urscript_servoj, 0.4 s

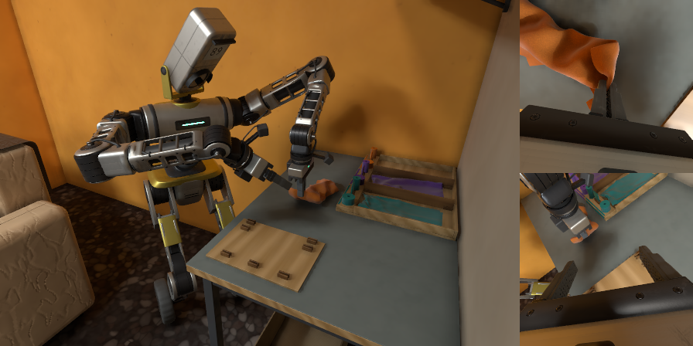R joints 91 17 -80 83 118 -58 -37, 457 116 938, -9 76 -64, 99 12 0, 100. L joints -41 132 28 122 107 -64 88, 355 277 799, -6 10 -99, 59 -80 -11, 3. Torso joints 257. Base. Camera 1123 -258 1321, -81 40 -44, 45 89 -1
servoj([1.5945, 0.3014, -1.4007, 1.4402, 2.0613, -1.0127, -0.6477]) # right
rq_move(24) # right
servoj([-0.7134, 2.3059, 0.4849, 2.1239, 1.8756, -1.1193, 1.5304]) # left
rq_move(247) # left
set_torso([0.257])
set_base([0.000, 0.000, 0.0000])

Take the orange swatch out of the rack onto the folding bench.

servoj([1.5938, 0.3020, -1.4001, 1.4405, 2.0618, -1.0127, -0.6487]) # right
servoj([-0.8465, 2.3753, 0.5225, 2.0709, 1.8527, -1.0180, 1.5457]) # left
rq_move(255) # left
set_base([0.000, 0.000, -0.0006])
